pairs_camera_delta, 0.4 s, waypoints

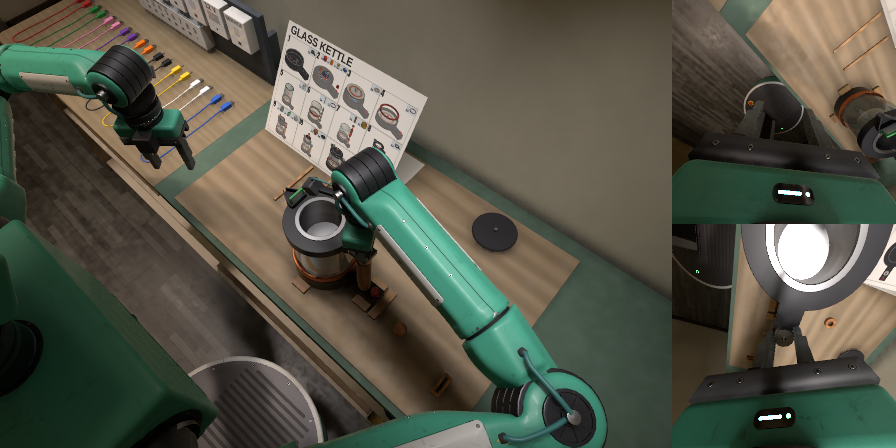R 52 43 786, 6 51 86, 27 -83 48, 27. L -321 -122 842, 6 51 86, 99 4 -10, 59. Base. Camera 916, -6 -51 -86

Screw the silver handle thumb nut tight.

R: position x=+0 y=+0 z=+0 rotation rx=+0.1 ry=+1.3 rz=+2.2 grip=-4 | L: position x=+0 y=+0 z=+0 | base forward=+0 left=+0 turn_left=+0.0
